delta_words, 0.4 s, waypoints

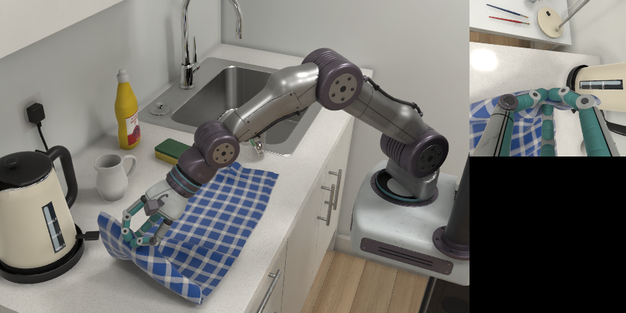R -172 633 696, -65 71 -27, -55 -20 81, 4, tips 0 -7 120, 7 4 119, -9 5 120. Camera 781, 1 55 84, 100 -1 0

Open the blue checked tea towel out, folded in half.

R left 15 down 21 near 46 tipnear 4 ccw 1 tipleft 3 close 4t500503498i495497497m507496496
